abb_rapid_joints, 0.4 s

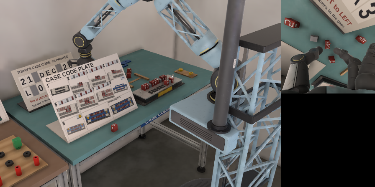R joints -29 40 -5 93 -5 45 75, 731 290 66, 8 -9 -99, 69 -71 13, 34, tips 0 -30 176, 30 124 157, 0 28 178, -30 124 157. Torso joints 447. Base. Camera -608 1047 830, 67 -56 -48, -64 -77 0
MoveAbsJ [-29.3,39.9,-4.7,93.0,-5.4,45.3,75.2], vmax, fine, tool0;
g_MoveTo 34.2;
Set_thumb [0.0,-29.9,176.0];
Set_index [30.3,124.4,157.3];
Set_middle [0.0,27.6,178.3];
Set_ring [-30.3,124.2,157.0];
Set_torso [447.1];
Set_base [0.0,0.0,0.0];

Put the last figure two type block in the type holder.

MoveAbsJ [-29.2,39.9,-4.6,93.0,-5.3,45.0,75.2], vmax, fine, tool0;
g_MoveTo 34.0;
Set_thumb [0.0,-30.0,176.0];
Set_index [30.3,124.6,157.3];
Set_middle [0.0,27.7,178.3];
Set_ring [-30.3,124.3,157.0];
Set_base [0.1,-0.1,0.0];
